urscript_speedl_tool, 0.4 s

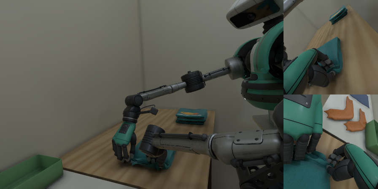R -62 340 632, 12 98 17, -55 21 -81, 3, tips 16 43 122, 22 61 125, 4 61 125, -13 56 122, -28 58 110. L 49 340 576, 3 96 28, -11 28 -95, 3, tips 15 -42 121, 21 -61 125, 4 -60 125, -13 -57 122, -27 -58 110. Base. Camera 1160, -1 15 99, 100 6 0

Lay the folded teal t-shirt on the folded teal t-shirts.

speedl(in_tool([0.000, -0.019, -0.030, -0.05, -0.01, -0.02]), a=5) # right
rq_move(255) # right
set_thumb([0.000, 0.005, -0.002]) # right
set_index([0.001, -0.005, -0.001]) # right
set_middle([0.000, 0.000, 0.000]) # right
set_ring([0.000, 0.000, 0.000]) # right
set_little([0.000, -0.002, 0.000]) # right
speedl(in_tool([0.005, -0.020, -0.028, -0.08, 0.03, 0.06]), a=5) # left
rq_move(255) # left
set_thumb([0.000, 0.000, 0.000]) # left
set_index([0.000, 0.000, 0.000]) # left
set_middle([0.000, 0.000, 0.000]) # left
set_ring([0.000, 0.000, 0.000]) # left
set_little([0.000, 0.005, 0.000]) # left
set_base([0.000, 0.000, 0.000])
